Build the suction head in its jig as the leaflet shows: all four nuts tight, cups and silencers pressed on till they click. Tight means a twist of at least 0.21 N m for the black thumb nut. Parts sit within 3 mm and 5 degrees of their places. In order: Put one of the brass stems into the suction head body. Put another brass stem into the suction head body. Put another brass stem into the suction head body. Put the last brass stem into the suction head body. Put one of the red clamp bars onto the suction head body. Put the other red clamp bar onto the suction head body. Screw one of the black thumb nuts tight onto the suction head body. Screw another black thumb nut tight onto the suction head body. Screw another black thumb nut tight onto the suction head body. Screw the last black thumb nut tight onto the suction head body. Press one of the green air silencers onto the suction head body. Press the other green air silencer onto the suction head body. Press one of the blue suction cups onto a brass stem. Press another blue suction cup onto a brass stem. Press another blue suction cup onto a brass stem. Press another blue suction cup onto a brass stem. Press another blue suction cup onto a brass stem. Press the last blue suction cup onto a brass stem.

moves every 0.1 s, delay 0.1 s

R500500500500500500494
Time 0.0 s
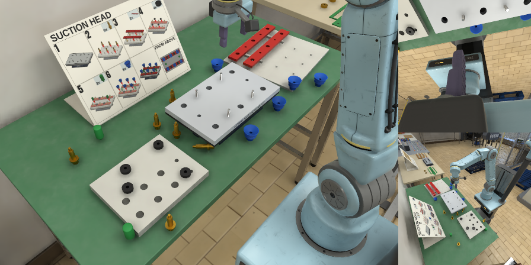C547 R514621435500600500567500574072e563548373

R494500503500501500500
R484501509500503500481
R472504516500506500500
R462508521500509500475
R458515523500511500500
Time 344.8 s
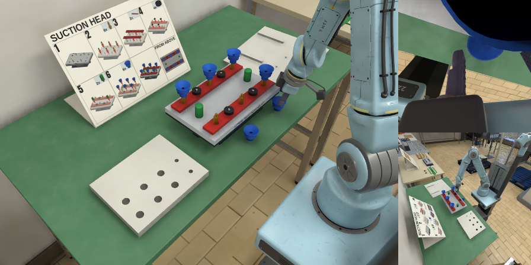C547 R563681447479598504522501598060e579557411

R499510503
R499508502
R499505501
hold
R500500500
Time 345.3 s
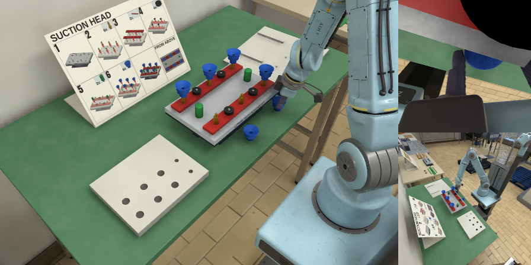C547 R562685447480598504522500598054e578559415

R500500500501500500460
R500500500500500500460
R500500500500500500460
R500500499500500500460
R499500497500500500490
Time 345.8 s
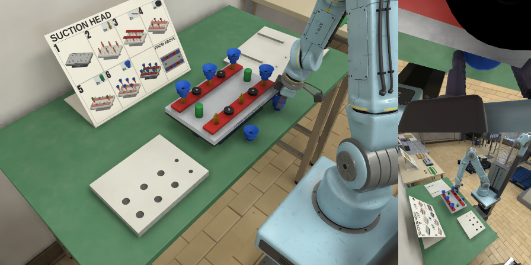C547 R562685448480598505522500598045e579559415

R499500499500500500490
R501500500500500500490
R506498499
R511496498
R515495496
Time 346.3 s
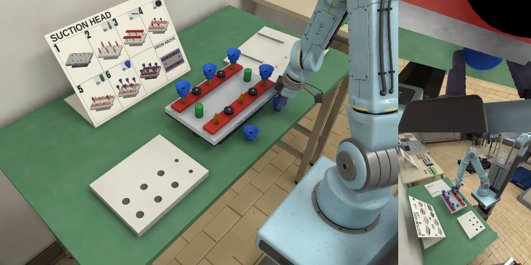C547 R563685447480598505522500598043e579559415

R516492496
R511481498
R504469499
R500457499
R500449499
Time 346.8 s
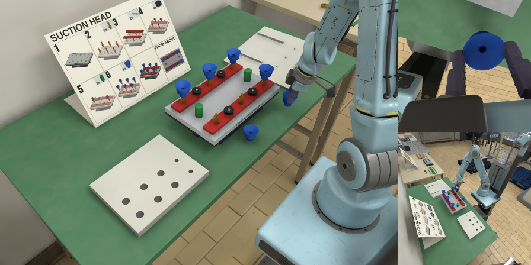C547 R569676446480598505522500598043e582554405

R496447498
R488450496499500500500
R473465490
R459481485
R450492482
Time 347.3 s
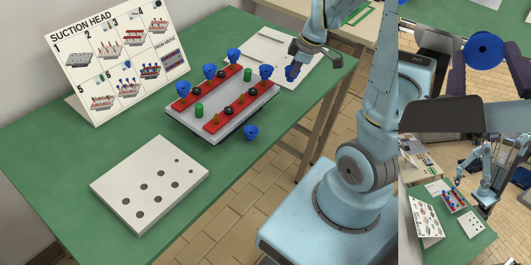C547 R563651444480598505522500598043e584545382

R448498481
R449500481
R450501482
R460504485
R473507490
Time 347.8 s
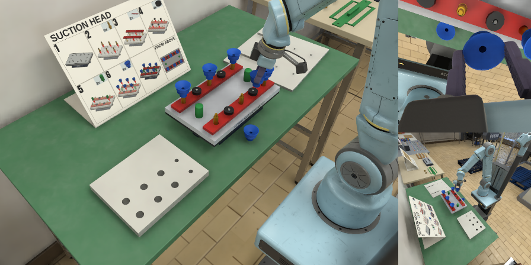C547 R536649433480598505522500598043e579545378

R487505495
hold
hold
hold
hold
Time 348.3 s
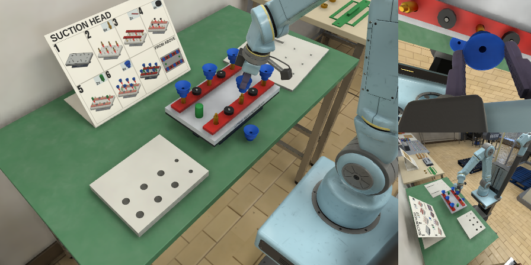C547 R528651430480598504522500598043e576546379

hold
hold
R501500501
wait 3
R499504501
R498509501501500501500
